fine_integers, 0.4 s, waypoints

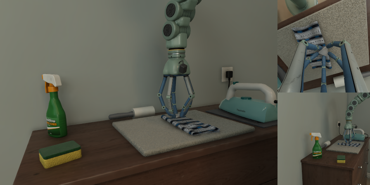R 513 135 65, 0 1 -100, 97 26 0, 29, tips 0 -19 190, 24 -8 191, 13 17 190, -13 17 190, -24 -8 191. Camera -73 522 241, 92 -38 -13, -39 -92 -4
51289,13453,6538,-19081,-24885,-58,2906,0,-1916,18980,2400,-780,19101,1259,1734,19036,-1270,1748,19018,-2386,-775,19116

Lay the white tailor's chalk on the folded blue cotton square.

51087,9410,3781,-19120,-24920,46,1412,0,-1896,18973,1742,-594,18901,1094,1519,18942,-1105,1534,18942,-1647,-595,18909
